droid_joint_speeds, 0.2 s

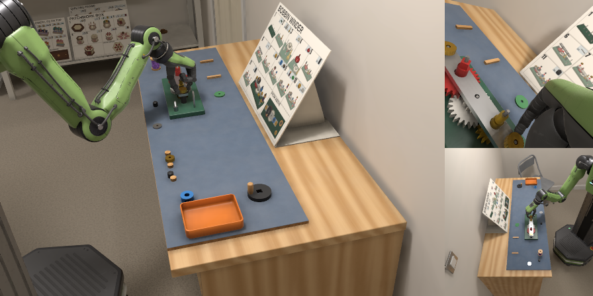R joints 18 8 112 -95 12, 541 -215 76, -1 -1 -100, 98 -21 -1, 13, tips 15 26 124, 15 65 125, 7 44 72, -10 41 65. Torso joints 700. Base. Camera -373 -1304 780, 58 60 -55, 68 -73 -6

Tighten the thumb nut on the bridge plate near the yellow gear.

[0.00, 0.00, 0.00, 0.00, 0.00, 0.83, -0.037, 0.006, 0.000, 0.033, -0.001, 0.000, 0.000, 0.000, 0.000, 0.000, 0.000, 0.000, 0.000, 0.000, 0.000, 0.00]
